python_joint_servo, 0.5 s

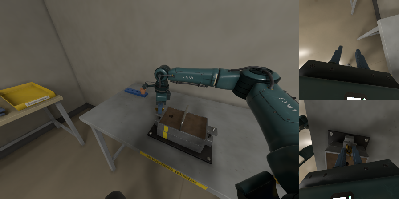R joints 101 40 -101 89 -82 86 -21, 513 -203 125, 0 1 -100, 93 -36 0, 20. L joints 91 89 -65 120 -96 95 47, 402 423 244, 42 12 -90, 29 -96 1, 41. Torso joints 379. Base. Camera 115 -25 477, 80 -24 -55, -28 -96 0
right.servo_j([1.762, 0.696, -1.757, 1.549, -1.423, 1.505, -0.365])
right.gripper.move(0.020)
left.servo_j([1.593, 1.546, -1.139, 2.103, -1.677, 1.652, 0.819])
left.gripper.move(0.041)
torso.move(0.379)
base.move(0.000, 0.000, 0.000)

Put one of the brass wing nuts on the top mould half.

right.servo_j([1.782, 0.687, -1.798, 1.549, -1.407, 1.485, 0.244])
right.gripper.move(0.010)
left.servo_j([1.590, 1.547, -1.141, 2.104, -1.679, 1.647, 0.820])
torso.move(0.380)
